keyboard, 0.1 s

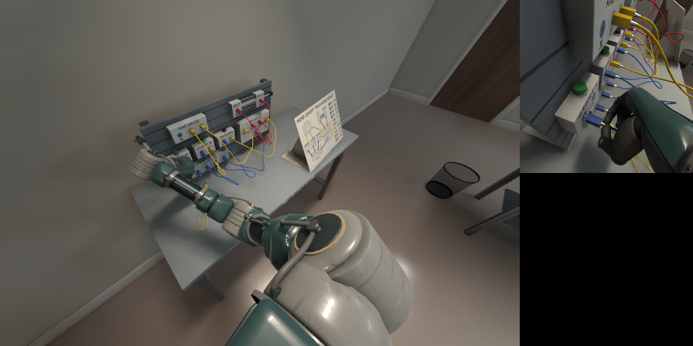R -324 532 485, -36 89 27, 73 9 68, 0, tips 17 37 106, 19 52 108, 7 43 64, -10 41 58, -22 41 52. Base. Head -51 48. Camera 1451, 0 74 67, 100 0 0

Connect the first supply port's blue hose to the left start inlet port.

> a2 r1 w1 thumb 0 2 -2 index 0 -1 -2 middle 0 1 -1 ring 0 1 -1
